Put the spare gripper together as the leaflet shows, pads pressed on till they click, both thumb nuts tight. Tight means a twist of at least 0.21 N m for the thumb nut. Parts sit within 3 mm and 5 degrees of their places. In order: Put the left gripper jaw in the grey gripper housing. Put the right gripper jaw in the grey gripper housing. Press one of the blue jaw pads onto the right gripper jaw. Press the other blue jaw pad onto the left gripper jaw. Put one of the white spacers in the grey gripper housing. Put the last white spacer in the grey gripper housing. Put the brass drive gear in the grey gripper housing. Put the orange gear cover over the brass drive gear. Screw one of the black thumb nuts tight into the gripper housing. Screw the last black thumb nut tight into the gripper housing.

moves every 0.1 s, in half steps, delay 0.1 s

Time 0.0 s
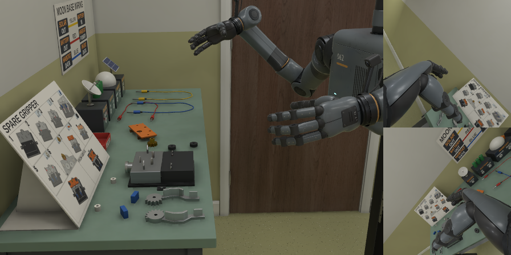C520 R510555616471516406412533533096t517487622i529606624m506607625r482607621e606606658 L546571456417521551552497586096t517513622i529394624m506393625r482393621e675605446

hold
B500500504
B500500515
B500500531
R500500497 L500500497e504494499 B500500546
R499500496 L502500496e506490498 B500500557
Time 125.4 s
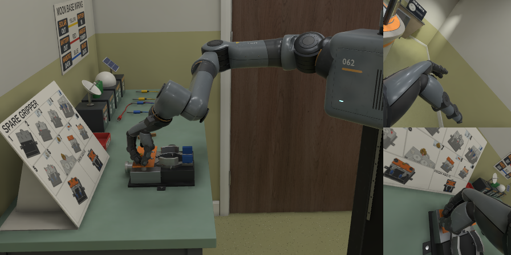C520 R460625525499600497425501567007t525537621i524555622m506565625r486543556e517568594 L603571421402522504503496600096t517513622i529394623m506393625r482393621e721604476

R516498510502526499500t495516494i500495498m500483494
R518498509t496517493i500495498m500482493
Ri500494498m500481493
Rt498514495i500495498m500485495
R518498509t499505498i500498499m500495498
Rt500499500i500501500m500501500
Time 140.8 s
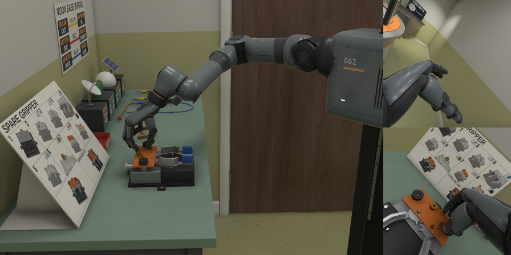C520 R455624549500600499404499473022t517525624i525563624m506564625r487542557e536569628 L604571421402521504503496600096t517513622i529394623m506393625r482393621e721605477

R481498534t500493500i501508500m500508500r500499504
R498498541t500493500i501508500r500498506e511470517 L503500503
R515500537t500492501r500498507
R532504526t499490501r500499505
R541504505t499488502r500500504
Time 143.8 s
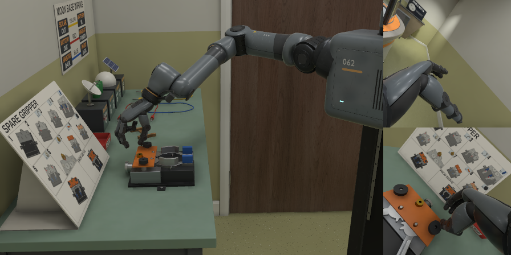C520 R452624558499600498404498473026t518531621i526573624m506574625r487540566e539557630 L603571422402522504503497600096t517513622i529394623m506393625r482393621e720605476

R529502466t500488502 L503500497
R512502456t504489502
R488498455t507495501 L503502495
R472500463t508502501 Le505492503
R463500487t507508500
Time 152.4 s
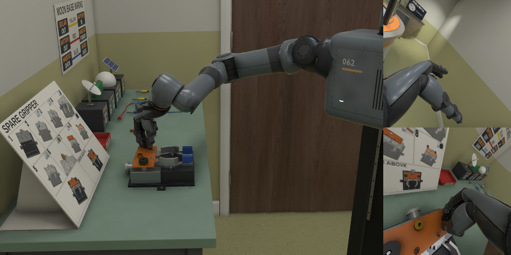C520 R460625555499600499446500584018t514528623i525559623m506564624r486542556e527580612 L603571422402522504503497600096t517513622i529394623m506393625r482393621e720605476

hold
hold
R507500502499542498500e479470475
R508500501499580498500t501519493m500482491e463434453
R510498502499568498500t500521493i499490497m500479491e469436460
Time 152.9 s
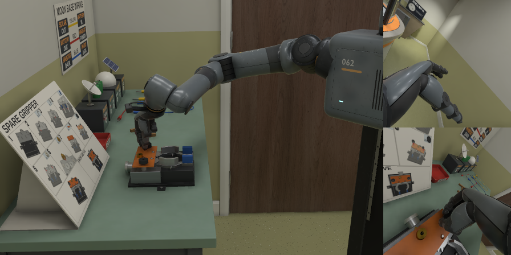C520 R459625555498600499467501595012t523532622i524557623m506564624r486542556e524579607 L603571422402522504503497600096t517513622i529394623m506393625r482393621e720605476

R514498501499530498500t496518493m500483494e487466485
R517496499499508498500e497492497
Rt496518493i499493498m500482494
Rt497519492m500481493
R518498500t498517493m500483493
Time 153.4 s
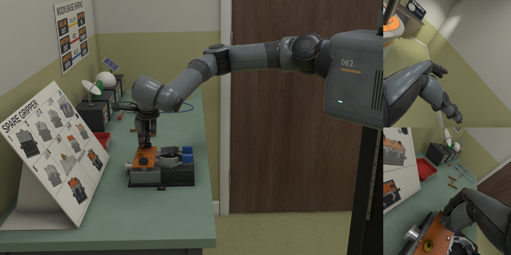C520 R459625556498600499489500599005t523537621i524552622m506564625r486542556e520570602 L602571422403522504503497600096t517513622i529394623m506393625r482393621e720605476

Rt499508497i500497498m500492497
R517498499t500500499i500501500m500500499e500490503
R517494499t500499500i500502500m500501500e498486501
R517492499t499498500i500502500m500501500e498488501
R516486500t499498500i500502499m500501499e498486501
R517480502t499496500i500503499m500503499e501480507
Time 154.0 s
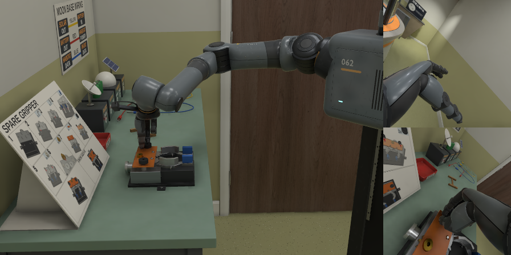C520 R459625555498600499489501599010t524535621i524556623m506567626r486542556e519568602 L602571422403522504503497600096t517513622i529394623m506393625r482393621e720605476

R515460503t496487501i501514500m500508498r500499504e501466507 Le499502498
R512442498498496501500t493478501i502522500m500513499r500498506e501454507 Le497498500
R506442492498478507500t494478502i502524501m500513500r500497507e510446521
R511458485497456515500t497487501i501514501r500499506
R517468483498444523500r500500504
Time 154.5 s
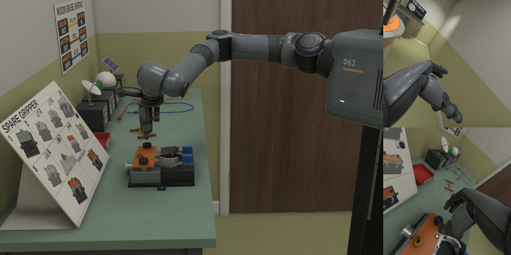C520 R462613555494600498477501597051t518513623i527581624m506581624r487540563e522556607 L603571422402522504503496600096t517513622i529394623m506393625r482393621e720605476

R521472482499440527500t499500500m500501500r500501503
R521478482502442527500
R520482481505442527500r500500501
R519484479507442528500
R519484482510444528500
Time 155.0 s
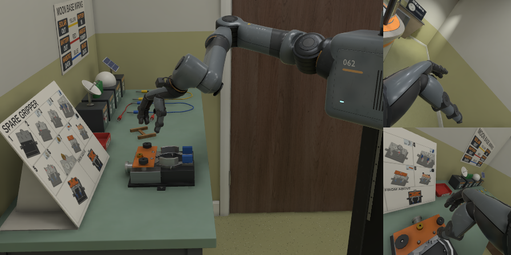C520 R466606550474596492435488575055t517511623i527583624m506583625r487540567e529549618 L604571422402521504503497600096t517513622i529394623m506393625r482393621e720605476

R519484482512444529500
R520486481513444531500
R520488481517448530500
R517490483517452530500
R513492487516458526500
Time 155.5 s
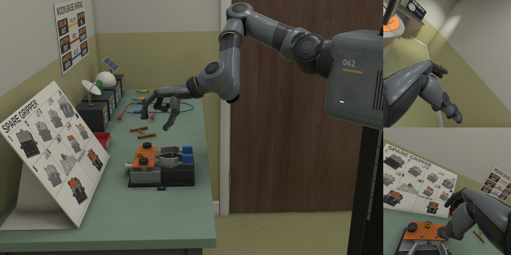C520 R470602544454587486414459530055t517511623i527583624m506583625r487540567e539540625 L604571422402521504503497600096t517513622i529394623m506393625r482393621e720605476

R511492488512468521500
R505494493509480514500
hold
R498500501
hold
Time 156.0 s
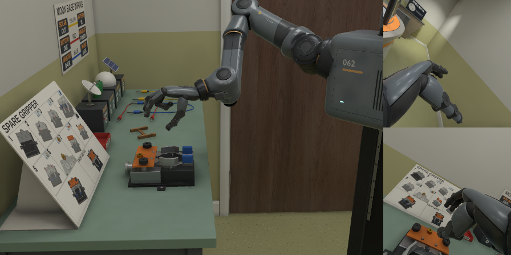C520 R473600541444581482418443503055t517511623i527583624m506583625r487540567e543536627 L603571422402521504503497600096t517513622i529394623m506393625r482393621e720605476

hold
hold
hold
hold
hold
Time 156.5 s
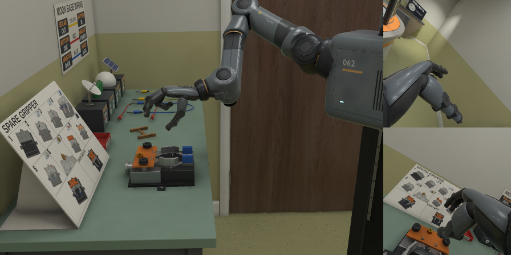C520 R473600541444581482417444504055t517511623i527583624m506583625r487540567e543536627 L603571422402522504503497600096t517513622i529394623m506393625r482393621e720605476

hold
hold
hold
hold
hold
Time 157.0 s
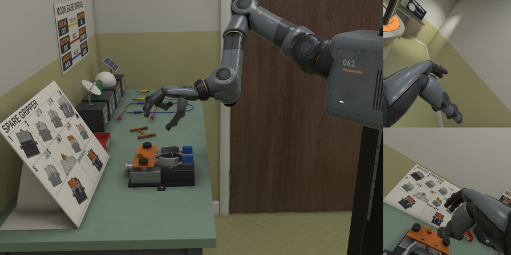C520 R473600541444581482417444504055t517511623i527583624m506583625r487540567e543536627 L603571422402522504503497600096t517513622i529394623m506393625r482393621e720605476

done
